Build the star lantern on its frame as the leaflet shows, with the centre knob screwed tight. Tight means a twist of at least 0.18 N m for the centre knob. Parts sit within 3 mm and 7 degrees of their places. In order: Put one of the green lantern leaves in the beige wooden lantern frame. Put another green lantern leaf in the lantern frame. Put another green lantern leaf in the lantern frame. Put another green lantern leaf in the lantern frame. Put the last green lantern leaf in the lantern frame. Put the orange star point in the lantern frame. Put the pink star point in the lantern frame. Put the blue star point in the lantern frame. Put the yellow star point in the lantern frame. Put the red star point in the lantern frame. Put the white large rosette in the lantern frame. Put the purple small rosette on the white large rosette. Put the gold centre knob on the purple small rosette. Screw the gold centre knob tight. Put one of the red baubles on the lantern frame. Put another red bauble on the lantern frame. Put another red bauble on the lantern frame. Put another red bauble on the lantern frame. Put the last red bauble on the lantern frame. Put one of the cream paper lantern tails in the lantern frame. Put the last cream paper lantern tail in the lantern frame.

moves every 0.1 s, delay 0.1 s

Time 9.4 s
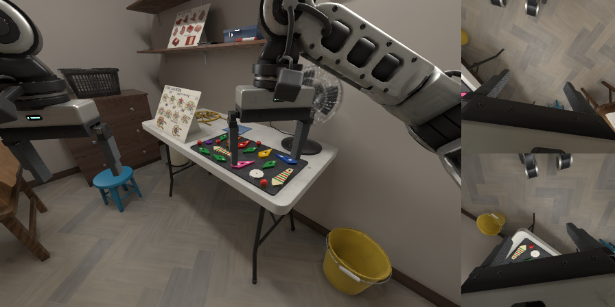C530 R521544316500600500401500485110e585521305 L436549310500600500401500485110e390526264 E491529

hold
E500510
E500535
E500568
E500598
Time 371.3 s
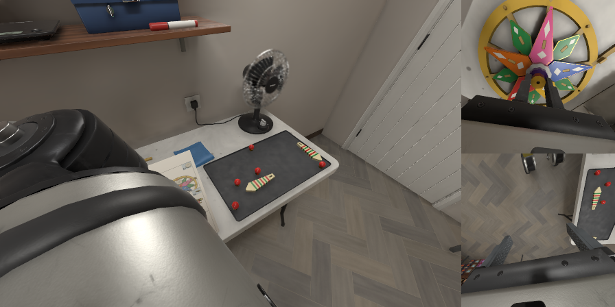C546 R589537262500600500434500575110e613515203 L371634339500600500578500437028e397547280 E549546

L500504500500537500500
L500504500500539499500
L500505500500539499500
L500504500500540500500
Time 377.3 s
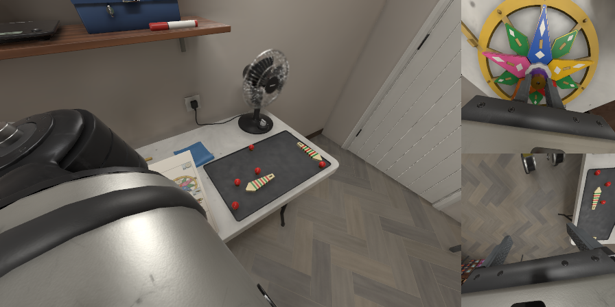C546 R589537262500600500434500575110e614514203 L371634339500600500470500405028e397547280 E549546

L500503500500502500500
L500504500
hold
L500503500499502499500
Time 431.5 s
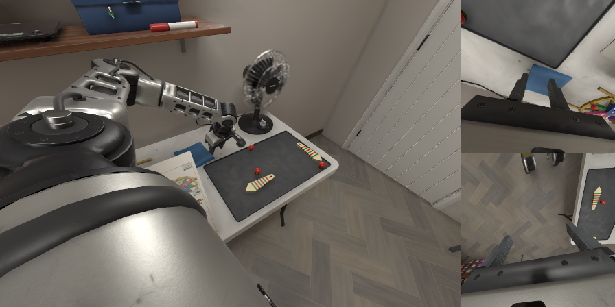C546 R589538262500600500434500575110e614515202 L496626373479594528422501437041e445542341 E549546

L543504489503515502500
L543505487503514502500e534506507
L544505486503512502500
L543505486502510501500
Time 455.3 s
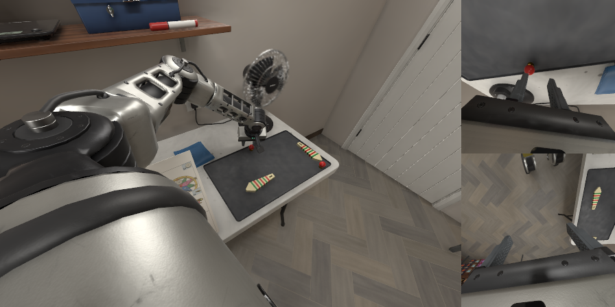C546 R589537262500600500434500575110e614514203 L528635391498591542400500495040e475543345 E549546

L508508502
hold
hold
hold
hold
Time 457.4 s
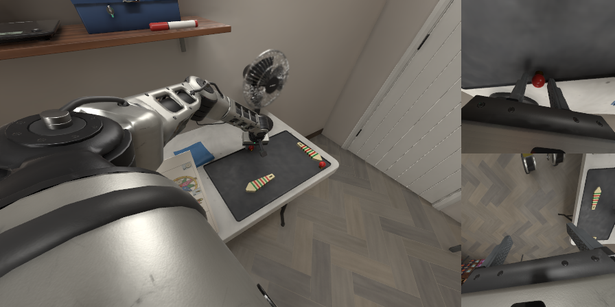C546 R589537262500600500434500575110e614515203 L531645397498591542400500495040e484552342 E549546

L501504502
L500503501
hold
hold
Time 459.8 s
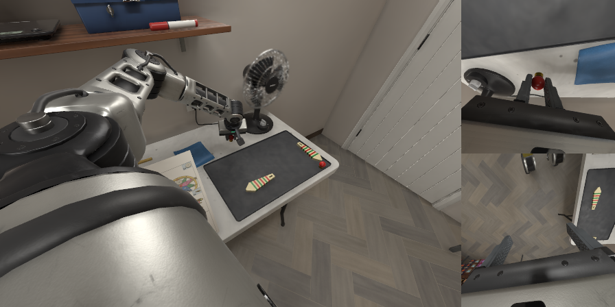C546 R589537262500600500434500575110e614514202 L498628394494591542401500485025e449537343 E549546

L455497493500495500500e464495487
L455499493500496500500e466498486
L455501495500496500500
L456502495500496500500
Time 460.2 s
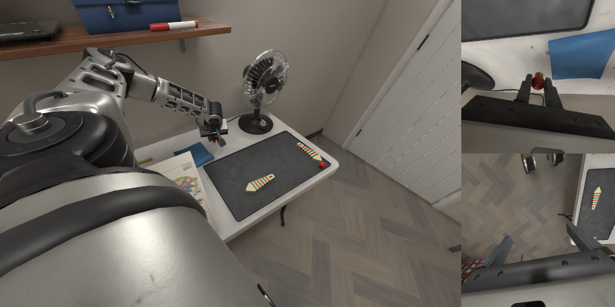C546 R589538262500600500434500575110e614515202 L480627392492591541402500480025e434536337 E549546

L457500495500496500500
L457499495500496500500
L456499495500496501500
L455499496500496501500
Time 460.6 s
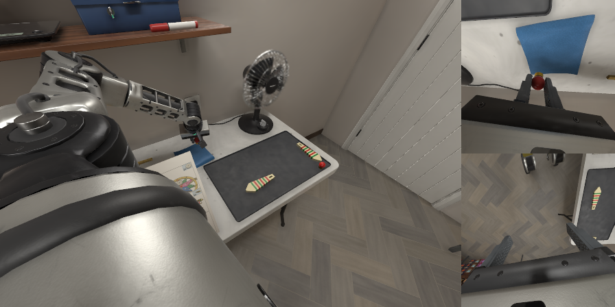C546 R589538262500600500434500575110e614515202 L459627390488591541404500473025e422535329 E549546

L457498496500496500500e476500478
L457498495500495500500e478501477
L457500494500495500500e481500479
L458501494500496500500e485498481
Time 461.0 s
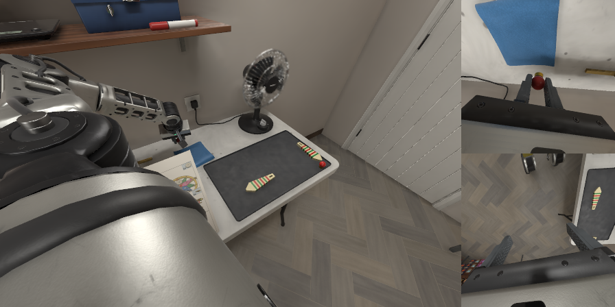C546 R589537262500600500434500575110e614514203 L440626388486591540406500466025e412534319 E549546

L457501495500496500500e486498481
L456500495500496500500
L455501494500496500500
L456502494500496500500
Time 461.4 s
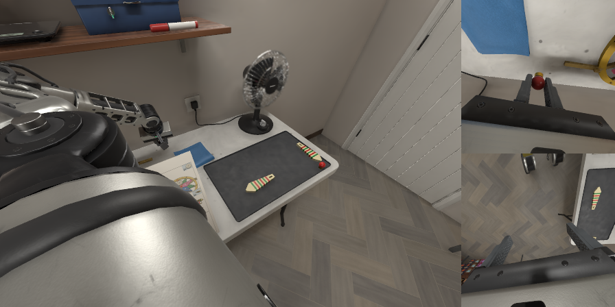C546 R589538262500600500434500575110e614515202 L423627385484591539408500462025e406534311 E549546

L456501494500495500500
L455500493500495500500e492499486
L455501491500496501500e493501487
L456502491500495501500e494501489
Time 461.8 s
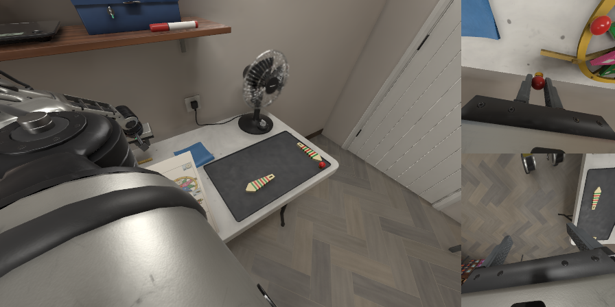C546 R589537262500600500434500575110e614515202 L403627383481591538411500455025e403532305 E549546

L456503492500495500500
L456504492500495500500
L457506492500496500500
L458509491500496500500
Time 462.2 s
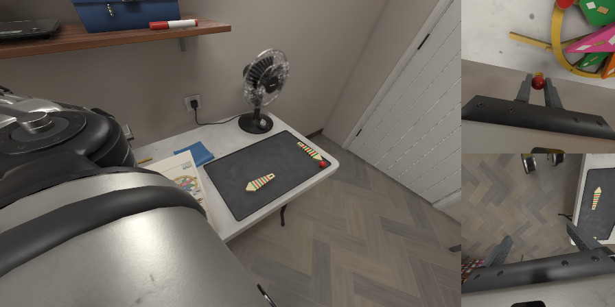C546 R589537262500600500434500575110e614514203 L384628379478591536414500449025e402534303 E549546

L461513490
L465516491
L475517492e501529492
L484516494e502528492
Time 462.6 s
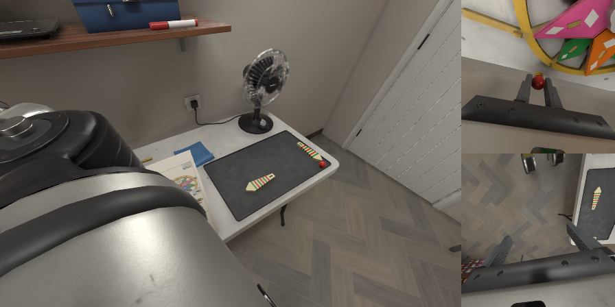C546 R589537262500600500434500575110e614514203 L368634375478591536415500447025e402544300 E549546

L493511496e502516497
Le501505499
hold
L500500500500499500500
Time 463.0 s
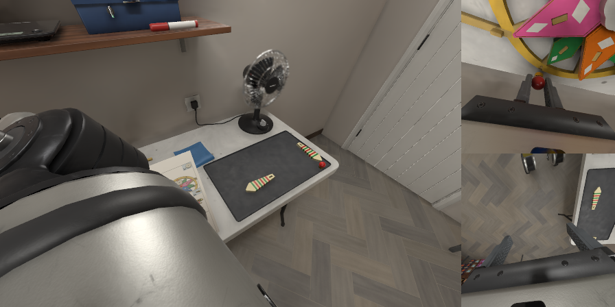C546 R589538262500600500434500575110e614515202 L365639374477591536415500447025e402549299 E549546

hold
hold
L500501499
L500504498e500506496
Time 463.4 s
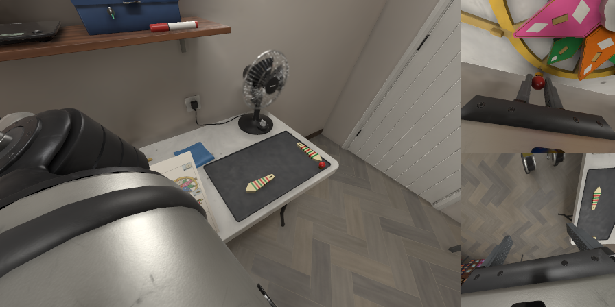C546 R589538262500600500434500575110e614515202 L365639373477591536416500446025e402549299 E549546

L499506497e500510495
L498505498e501509497
L499503500
hold
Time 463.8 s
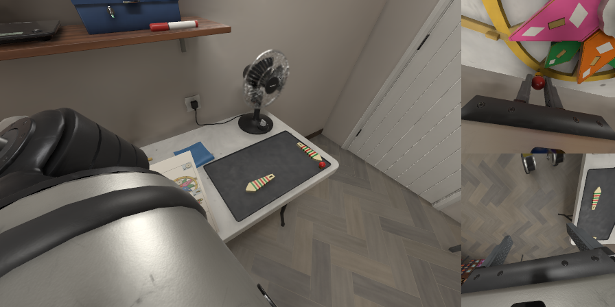C546 R589537262500600500434500575110e614515202 L365641373477591536416500446025e403552298 E549546

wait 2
L501501499
L502503499
L501503499e500506497
L501502500e501508496
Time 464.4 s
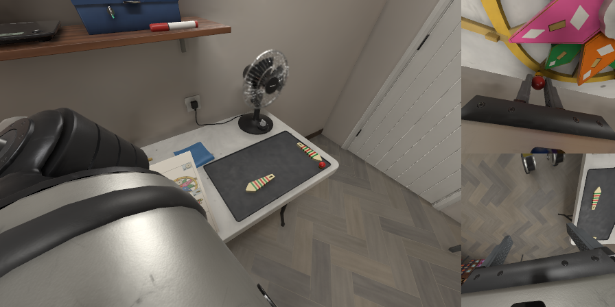C546 R589538262500600500434500575110e614515202 L365642372477591536416500446025e403553297 E549546

L501502500e501506497
L500502499e501505497
Le501506497
L500502499
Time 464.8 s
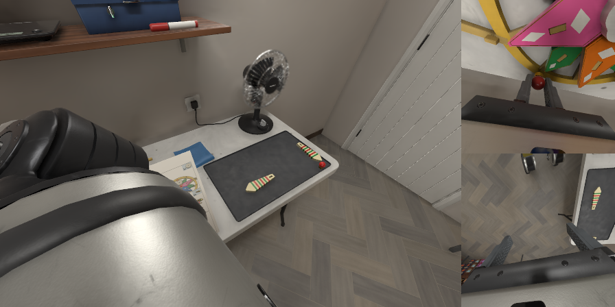C546 R589538262500600500434500575110e614515202 L365643372477591536416500446025e403556296 E549546

L500502500
L500503500e502507498
L500504500e502510497
L500501500e500498501
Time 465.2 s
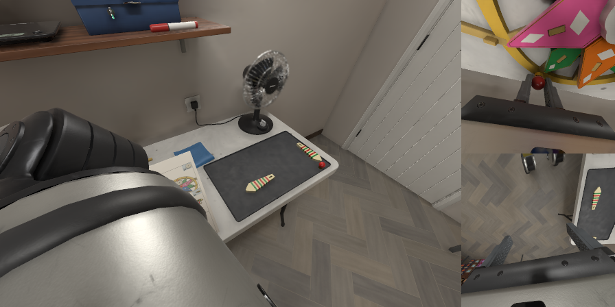C546 R589538262500600500434500575110e614515203 L365643372477590536416500446025e404558295 E549546

hold
hold
hold
hold
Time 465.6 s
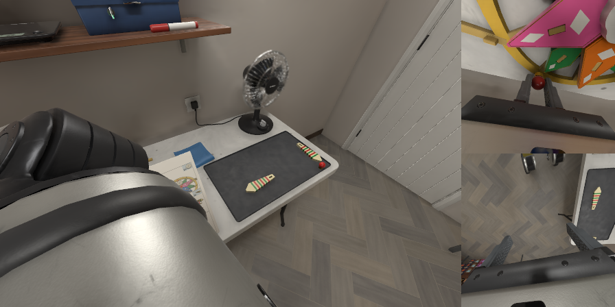C546 R589538262500600500434500575110e614515202 L365643372477590536416500446025e404557296 E549546

hold
hold
hold
L500502500
L500503500
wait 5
L501503500
hold
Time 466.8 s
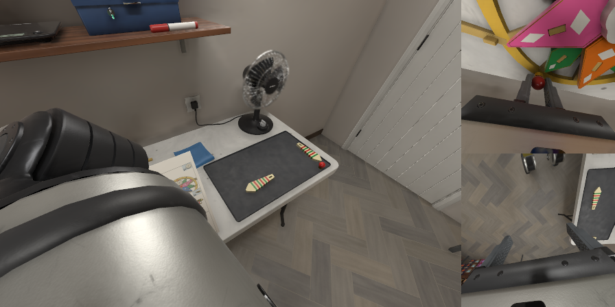C546 R589538262500600500434500575110e614515203 L365643372477590536416500446025e404557296 E549546

L501503498
L500503498
L499503499
hold
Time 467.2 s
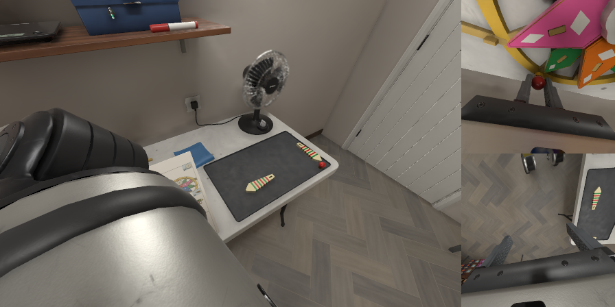C546 R589538262500600500434500575110e614515203 L365643372477590536416500446025e403557296 E549546

L498503499
hold
L498503501
L499503501
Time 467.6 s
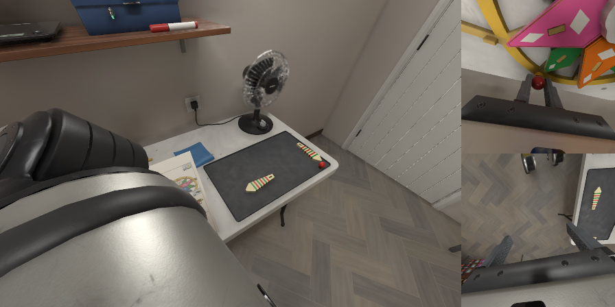C546 R589538262500600500434500575110e614515203 L365643373477591536416500446025e404558296 E549546

L500503500
L501502500
L500500500
L500501500
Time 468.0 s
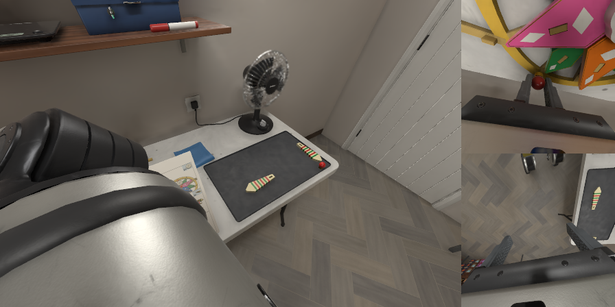C546 R589538262500600500434500575110e614515202 L365644373477591536416500446025e404558296 E549546

L500502500
L500503500
L500503500
L500503500
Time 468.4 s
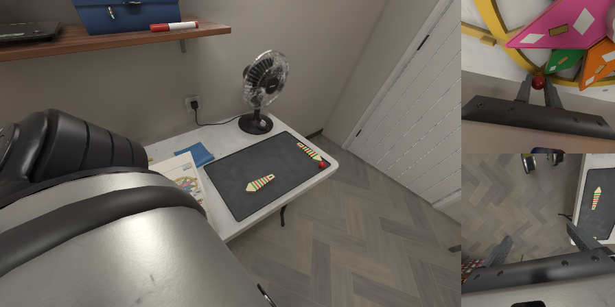C546 R589538262500600500434500575110e614515202 L365645373477591536416500446025e405559297 E549546

L500503500
L500504500
L500505500499501499500
L500504500
L500504499
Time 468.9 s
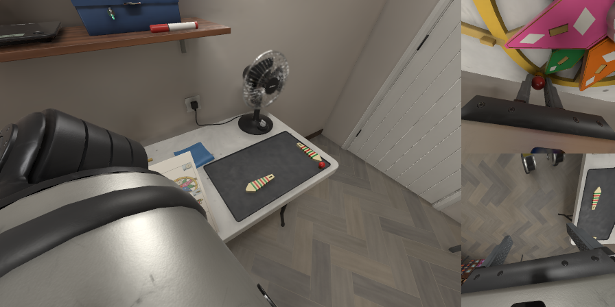C546 R589538262500600500434500575110e614515203 L365645373478591535415500447025e405559298 E549546

L500503499
hold
L500501500500500500500
hold
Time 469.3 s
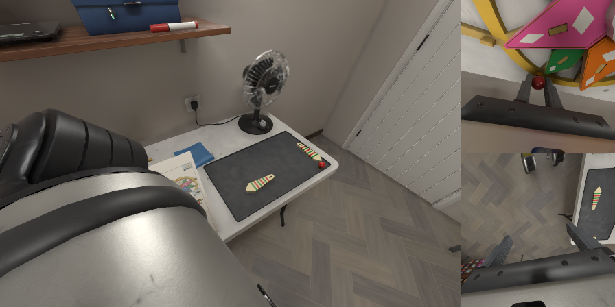C546 R589538262500600500434500575110e614515202 L365645373478591536415500447025e405559297 E549546

hold
hold
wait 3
L499500500e501504499
Le501505498
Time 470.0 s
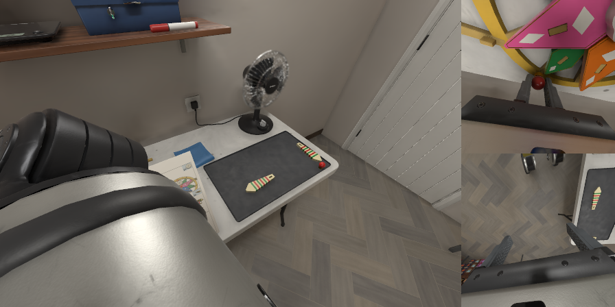C546 R589538262500600500434500575110e614515202 L365645373478591536415500447025e405560297 E549546

L500500500
L500500500
hold
hold
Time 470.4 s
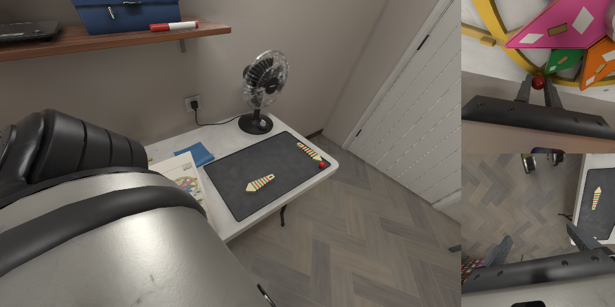C546 R589538262500600500434500575110e614515202 L365645373478591536415500447025e405560296 E549546

hold
hold
hold
L501500500500500500515
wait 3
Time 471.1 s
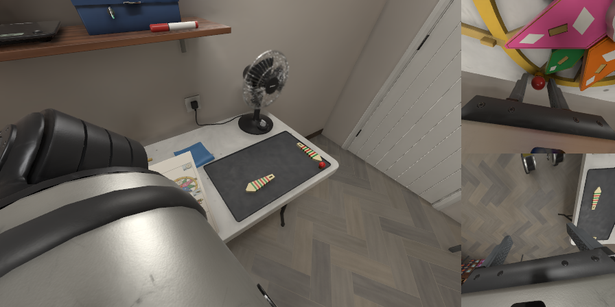C546 R589538262500600500434500575110e614515202 L365645373478591536415500447040e405560296 E549546

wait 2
L500499500
L500495500
L500490500
L500483500e495494491
L500478500
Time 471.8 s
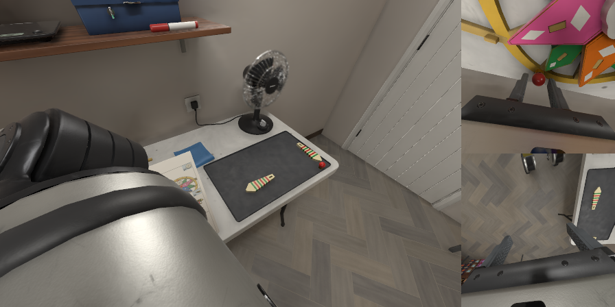C546 R589538262500600500434500575110e614515202 L365641373478591536415500447040e403558294 E549546

L499480500
L499486501
L500493501
hold
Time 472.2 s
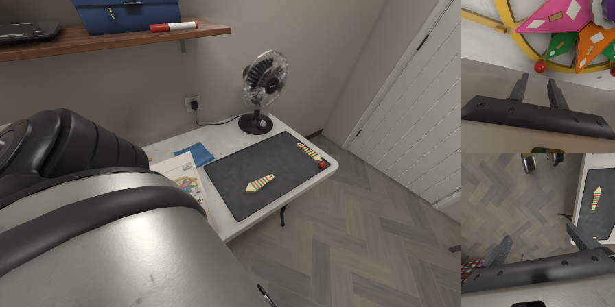C546 R589538262500600500434500575110e614515202 L365634373478591536415500447040e401555292 E549546

hold
hold
B505500498
B517500494
B532500488
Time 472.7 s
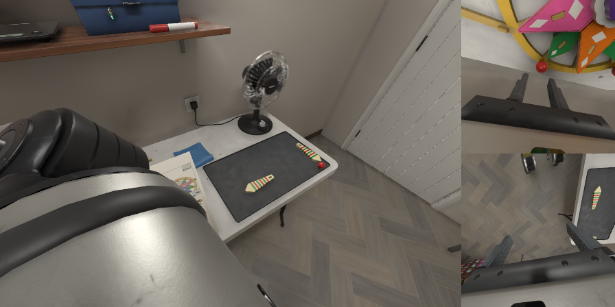C546 R589538262500600500434500575110e615515203 L366634373478591536415500447040e402555293 E549546

B541499485
B539499486
B527500490
hold
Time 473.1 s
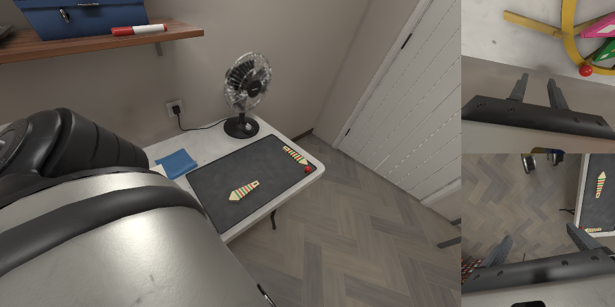C546 R589538262500600500434500575110e613515202 L365634373477591535415500447040e401554291 E549546

hold
hold
hold
hold
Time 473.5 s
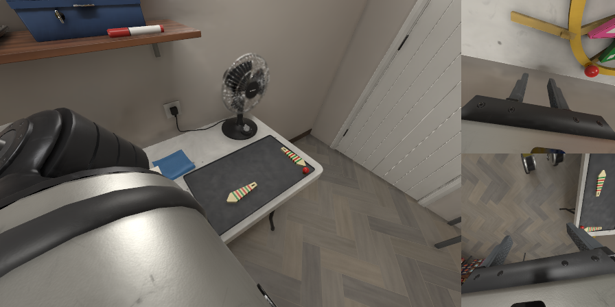C546 R589538262500600500434500575110e614515202 L365634373478591536415500447040e401555292 E549546

hold
hold
L508497499500502500500
L518493498500504500500
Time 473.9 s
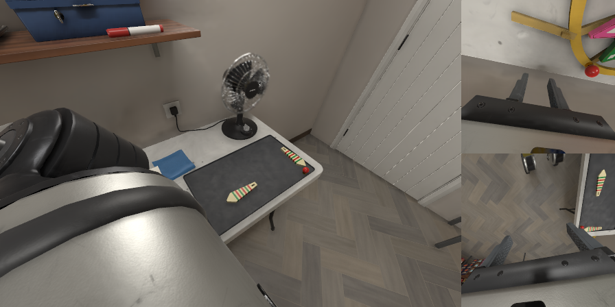C546 R589538262500600500434500575110e614515202 L367634373478591536415500448040e401554291 E549546

L529489497500506500500
L538487497500508500500
L543488497499508499500
L544490498499508499500
